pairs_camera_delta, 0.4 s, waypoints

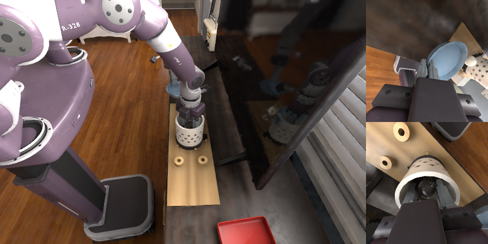R 27 14 694, 1 67 74, -80 -44 41, 45. L -44 -205 916, 18 89 42, 37 33 -87, 7. Base. Camera 1540, -1 -67 -74

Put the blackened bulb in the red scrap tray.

R: position x=+0 y=+0 z=+0 rotation rx=+0.4 ry=-0.1 rz=+0.1 grip=-6 | L: position x=+0 y=+0 z=+0 rotation rx=-0.1 ry=+0.1 rz=-0.1 grip=-2 | base forward=+0 left=+0 turn_left=+0.0
